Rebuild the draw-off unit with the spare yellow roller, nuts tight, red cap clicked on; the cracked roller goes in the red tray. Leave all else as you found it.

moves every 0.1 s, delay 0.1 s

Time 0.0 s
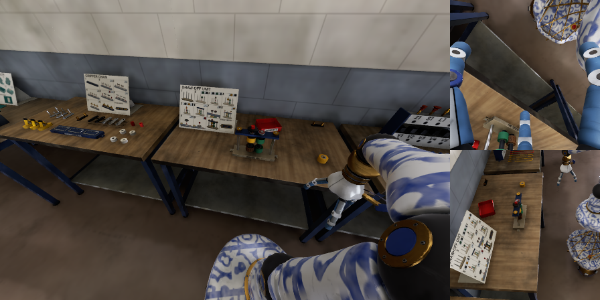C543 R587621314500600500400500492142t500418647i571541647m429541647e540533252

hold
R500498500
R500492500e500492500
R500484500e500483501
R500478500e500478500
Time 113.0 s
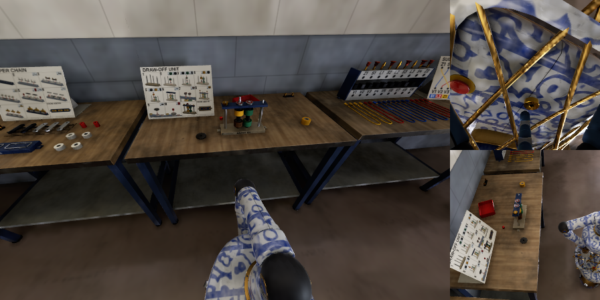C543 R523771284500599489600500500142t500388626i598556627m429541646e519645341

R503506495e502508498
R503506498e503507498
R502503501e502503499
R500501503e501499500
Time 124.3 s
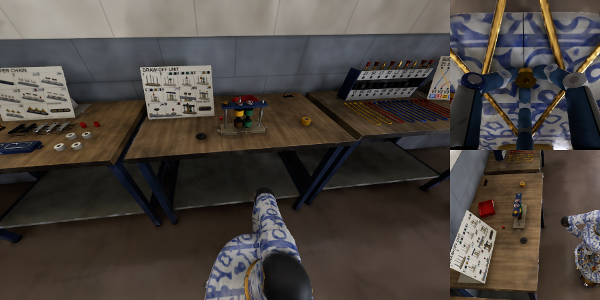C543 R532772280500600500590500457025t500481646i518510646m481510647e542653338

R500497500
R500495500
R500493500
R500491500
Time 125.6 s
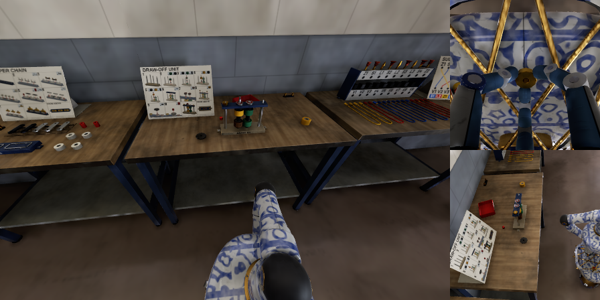C543 R532764280500600500590500457025t500481646i518510646m481510647e542647341

R504492522
R505490529
R505488533
R505487533e501465508
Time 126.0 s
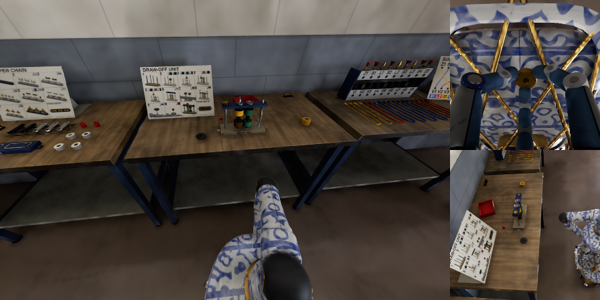C543 R534761291500600500590500457025t500481646i518510646m481510647e544635344

R506486533e500464507
R507484535e502464504
R508481537e502460503
R508478539e500458501
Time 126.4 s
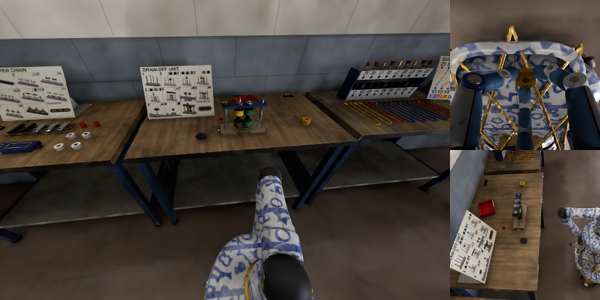C543 R536755305500600500590500457025t500481646i518510646m481510647e545620346

R508476540
R508475540i487496495
R508473538
R508471535
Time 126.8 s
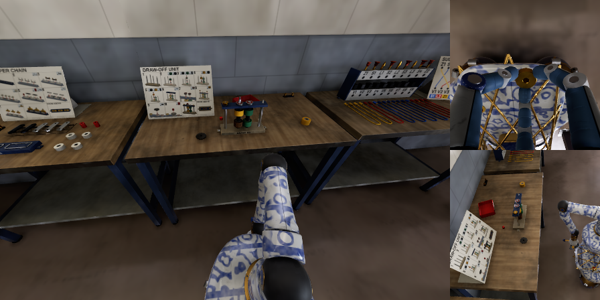C543 R540745322500600500590500457025t500481646i518510647m481510647e545602345

R507467531
R506462529
R505458524
R504453519
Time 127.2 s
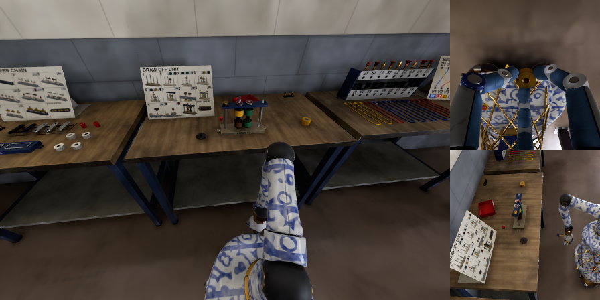C543 R542730335500600500590500457025t500481646i518511647m481510647e544583339

R503451514i488494494m513496494
R502450511
R502449508
R502450507
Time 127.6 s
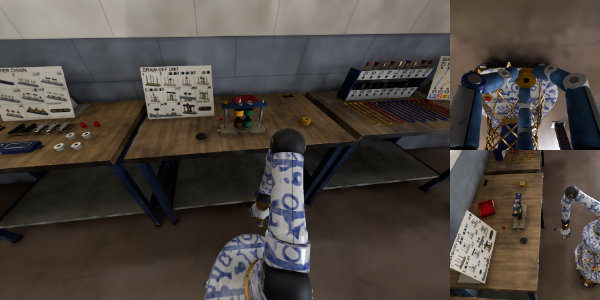C543 R544709341500600500590500457025t500481646i518510647m481511646e542563328

R502449506
R501450505e496464460
R501448504e497467457
R501448502e495470457
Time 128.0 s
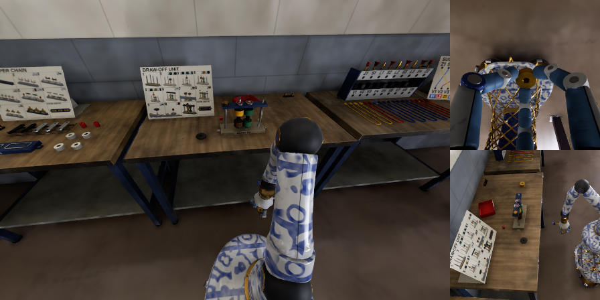C543 R544687343500600500590500457025t500481646i518510647m481511646e539547310

R500449501e493475458
R500449501
R500449501
R500450500
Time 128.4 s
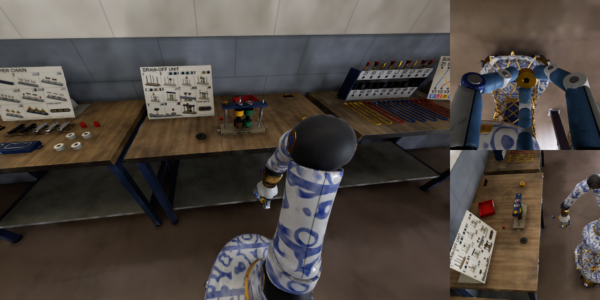C543 R544665344500600501590500457025t500481646i518510647m482511646e536537292

R500449500
R500449500
R500450501
R500452501
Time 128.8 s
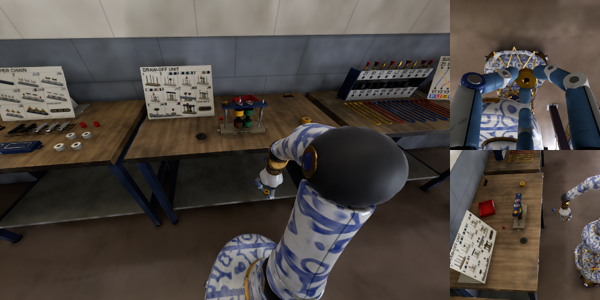C543 R544643343501600501590500457025t500481646i518510647m482511646e535533276

R500459501
R501467501
R501476501
R500484501
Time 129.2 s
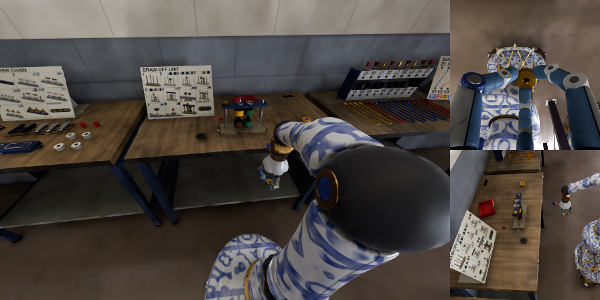C543 R544627343501600500590500457025t500481646i518510647m482511646e534532269

R500492501
hold
R500500500
hold
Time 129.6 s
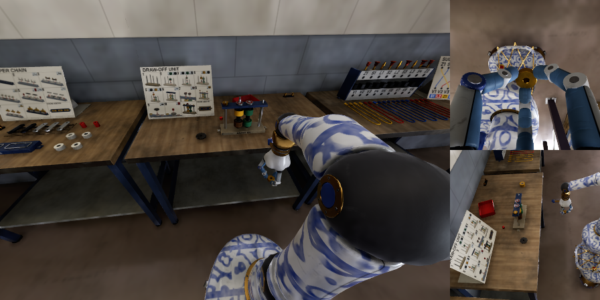C543 R544624344501600500590499457025t500481646i518510647m482511646e534532268

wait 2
R500499500i487496494m512495495
R500495500e500496500
R500490500e500490500
R500486500e500485500
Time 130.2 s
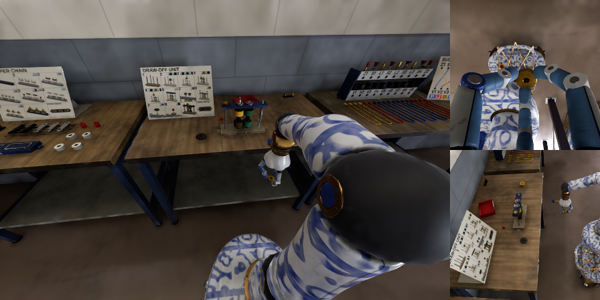C543 R544624344501600500590499457025t500481646i518511646m481511646e534532268

R500482500e500482500
R500478500e500480499
R500474500e500479498
R500475500e500479498
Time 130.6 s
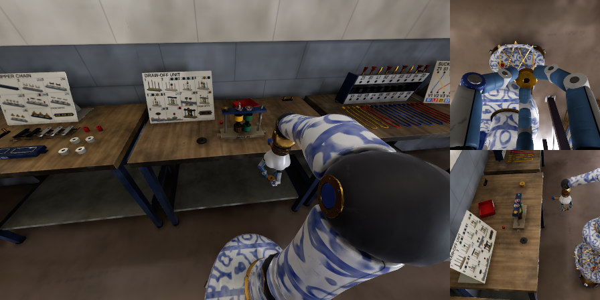C543 R544623344501600500590499457025t500482646i518511646m481510646e534532268

R501477500e500479499
R500479500e500479500
R500479500e500479500
R500480500i487494494m513496495e500479500
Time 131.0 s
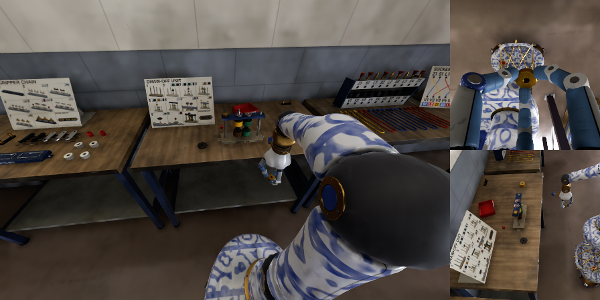C543 R544622344501600500590499457025t500482646i518511646m481510646e534532268

R500479500e500479500
R500479500e500478500
R500479500e500479500
R500480500e500479500
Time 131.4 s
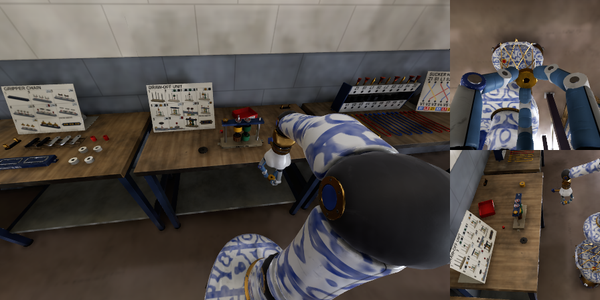C543 R544623344501600500590499457025t500482646i518511646m481511647e534532268

R500478500e500479500
R500478500e500478500
R500478500e500478500
R500478500e500478500
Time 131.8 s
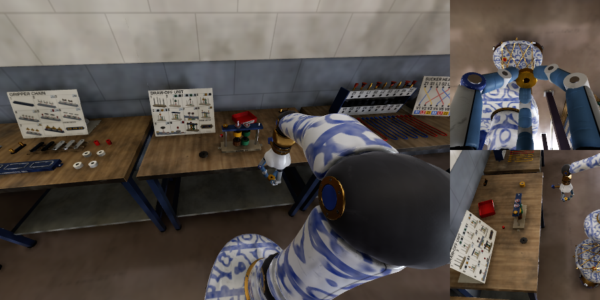C543 R544622344501600500590499457025t500482646i518511646m481511647e534532268

R500478500e500479500
R500478500e500479500
R500479500e500479500
R500479500e500479500
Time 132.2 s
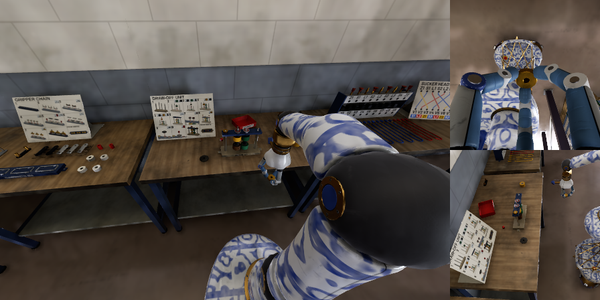C543 R544622344501600500590499457025t500482646i518511646m481511647e534532268

R500479500e500479500
R500480500e500479500
R500479500e500479500
R500479500e500479500
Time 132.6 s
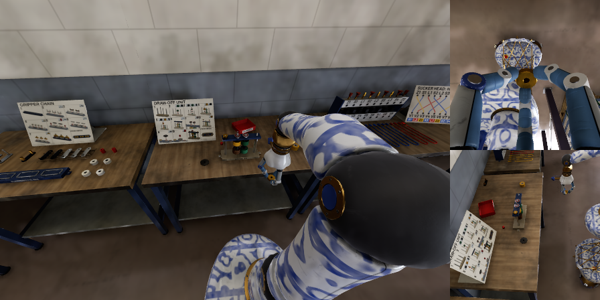C543 R544623344501600500590499457025t500482646i518511646m481511647e534532268

R500482500e500479501
R500487500e500480502
R500492500e500488502
hold
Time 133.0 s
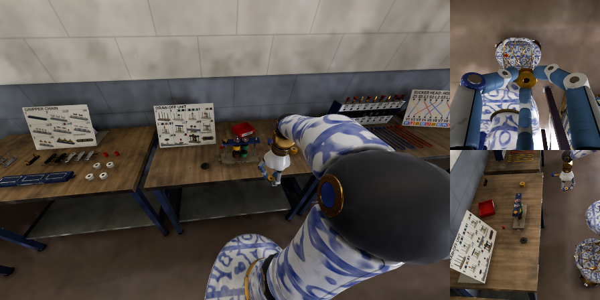C543 R544625344501600500590499457025t500482646i518511646m481511647e534532268

hold
hold
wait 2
B502500500
B507500500
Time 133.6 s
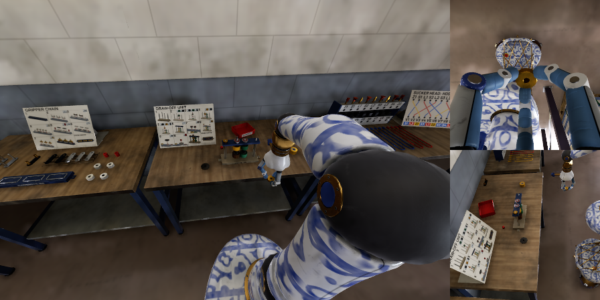C543 R544624344501600500590499457025t500482646i518511646m481511647e534532269

B515500500
B522500500
Rt500506498i487495494 B528500500
B534500500
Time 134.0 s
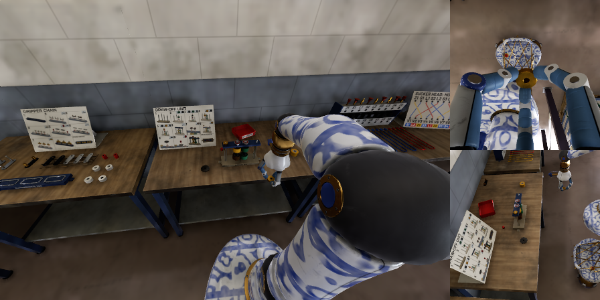C543 R544624344501600500590499457025t500482646i518511646m481511647e534532270

B539500499
B543500499
B546500500
B546500500
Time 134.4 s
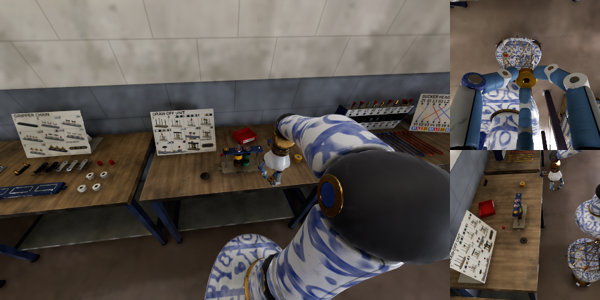C543 R544624344501600500590499457025t500482646i518511646m481511647e534532271

B547500500
B545500500
B542499500
B538499499
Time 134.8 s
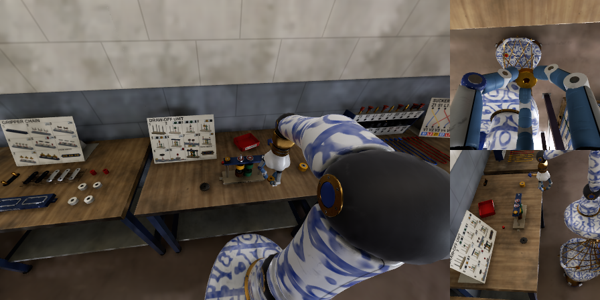C543 R544624344501600500590499457025t500482646i518511646m481511647e534532270

B534500499
B528500500
B521500500
B514500500
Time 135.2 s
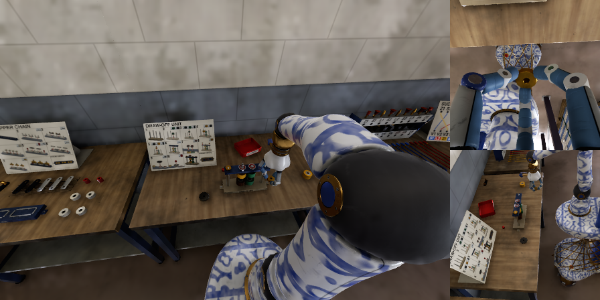C543 R544624344501600500590499457025t500482646i518511646m481511647e534532269

hold
hold
hold
hold
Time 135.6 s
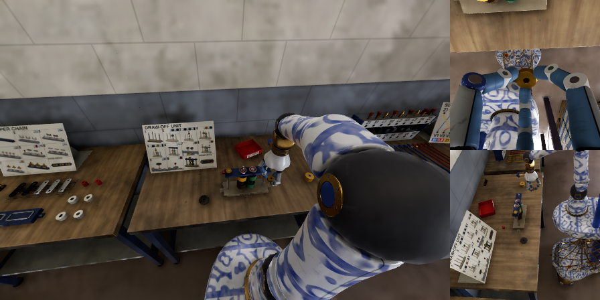C543 R544624344501600500590499457025t500482646i518511646m481511647e534532269

hold
R501502508
R502504517
R502507531
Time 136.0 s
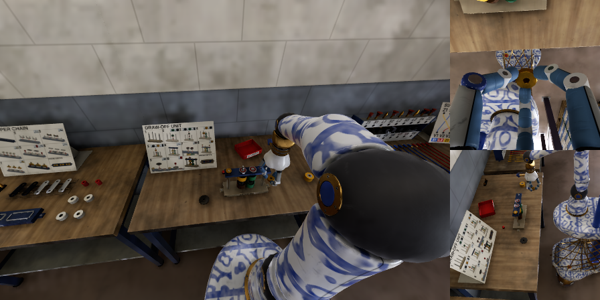C543 R545625346501600500590499457025t500482646i518511646m481511647e534532272

R503510542
R503512548
R504512550
R504512551
